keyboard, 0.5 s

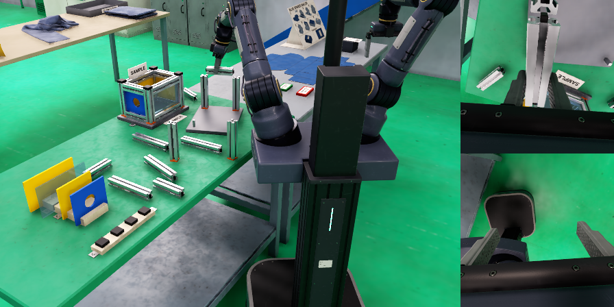R 593 537 1763, 0 100 0, 100 0 5, 110. L -62 679 2002, -21 98 3, -17 0 -98, 30. Base. Camera 888, 0 49 87, 100 0 0

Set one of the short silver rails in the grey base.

L> d1 f11 s1 i1 e1 j3 x10
